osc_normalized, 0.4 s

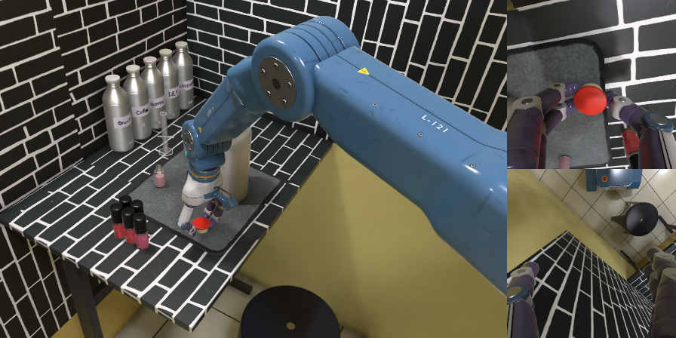R 549 -225 443, 0 0 -100, 0 100 0, 126, tips 0 -75 146, 12 74 147, -12 74 147. L 613 447 44, 7 4 -100, -53 85 0, 25, tips 0 22 145, 12 -20 146, -12 -20 146. Camera -39 563 703, 75 -26 -61, -28 -96 7

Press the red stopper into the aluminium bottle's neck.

[0.000, 0.000, 0.000, 0.000, 0.000, 0.000, -1.00, 0.000, 0.000, 0.000, 0.000, 0.000, 0.000, 0.000, 0.000, 0.000, 0.116, -0.027, 0.040, 0.007, -0.006, -0.099, 0.85, 0.000, 0.011, 0.006, 0.000, 0.000, 0.000, 0.000, 0.000, 0.000]
